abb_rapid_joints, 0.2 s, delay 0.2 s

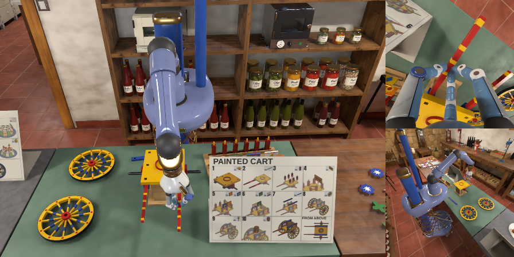R joints -1 52 3 76 1 51 92, 629 40 136, 2 5 -100, 0 -100 -5, 5, tips 0 -14 146, 5 7 143, -5 7 144. Torso joints 595. Base. Camera 1284 90 937, -80 1 -60, 3 100 -2
MoveAbsJ [-0.7,51.6,3.3,76.1,0.5,51.2,92.3], vmax, fine, tool0;
g_MoveTo 4.7;
Set_thumb [0.0,-14.4,146.0];
Set_index [4.9,6.7,143.5];
Set_middle [-5.0,6.7,144.1];
Set_torso [594.8];
Set_base [0.0,0.0,0.0];

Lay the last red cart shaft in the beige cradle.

MoveAbsJ [-0.4,47.5,3.3,84.3,1.1,47.5,92.2], vmax, fine, tool0;
g_MoveTo 23.1;
Set_thumb [0.0,12.9,128.8];
Set_index [-19.7,-11.6,121.0];
Set_middle [19.6,-11.5,120.5];
